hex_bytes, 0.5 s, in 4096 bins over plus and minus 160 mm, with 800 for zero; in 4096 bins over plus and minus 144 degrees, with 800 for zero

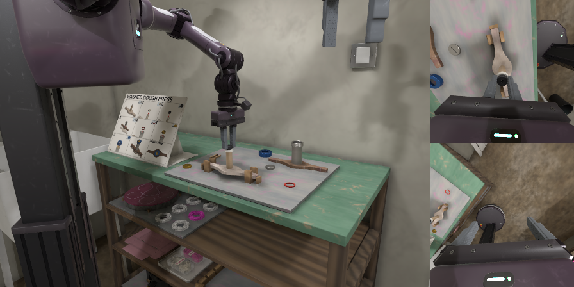R 204 -24 475, 0 100 0, 13 0 -99, 110. L 35 287 983, 0 100 0, -82 0 -57, 23. Camera 1253, -1 27 96, 100 4 0

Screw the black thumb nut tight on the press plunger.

7FF801800800800800000807815803800801B37B20
